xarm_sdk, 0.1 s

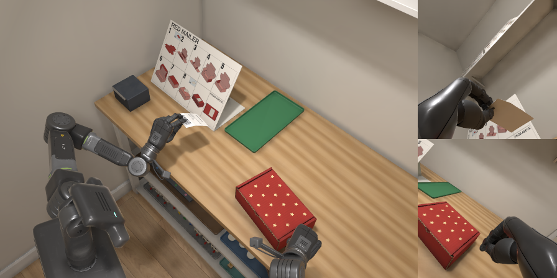R 587 -168 987, 22 25 -94, 88 36 31, 0, tips 14 56 119, 21 47 124, 4 51 125, -12 51 122, -28 53 109. L 501 395 994, 90 39 -20, -20 -5 -98, 0, tips 15 -42 123, 24 -53 125, 6 -54 125, -10 -43 56, -22 -42 51. Base. Camera 148 -468 2045, 30 55 -78, 88 -48 -1
right.set_servo_cartesian([586.7, -168.4, 986.5, 161.9, -8.3, 114.9])
right.set_gripper_position(0)
right.move_thumb(13.5, 56.0, 119.3)
right.move_index(20.9, 47.2, 124.1)
right.move_middle(3.5, 51.0, 124.5)
right.move_ring(-12.4, 51.2, 121.8)
right.move_little(-27.8, 52.5, 109.4)
left.set_servo_cartesian([500.6, 395.3, 993.6, -101.7, 2.2, -67.0])
left.set_gripper_position(0)
left.move_thumb(14.8, -42.3, 123.3)
left.move_index(23.5, -52.5, 125.5)
left.move_middle(6.4, -53.7, 124.7)
left.move_ring(-9.7, -43.1, 55.9)
left.move_little(-21.9, -41.9, 51.3)
base.move(0.0, 0.0, 0.0)

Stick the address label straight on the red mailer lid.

right.set_servo_cartesian([586.7, -168.5, 986.5, 161.9, -8.4, 115.0])
right.set_gripper_position(3)
right.move_thumb(18.2, 74.2, 108.4)
right.move_index(19.3, 32.3, 117.1)
right.move_middle(4.9, 42.8, 120.3)
right.move_ring(-12.4, 51.8, 121.9)
right.move_little(-27.7, 52.5, 109.4)
left.set_servo_cartesian([519.5, 352.8, 994.1, -101.4, 2.1, -67.6])
left.move_thumb(16.1, -53.1, 119.1)
left.move_index(22.0, -46.2, 123.1)
left.move_middle(5.6, -48.6, 122.5)
left.move_ring(-9.8, -42.4, 56.0)
left.move_little(-21.5, -41.4, 51.6)
base.move(-0.1, -0.1, 0.0)
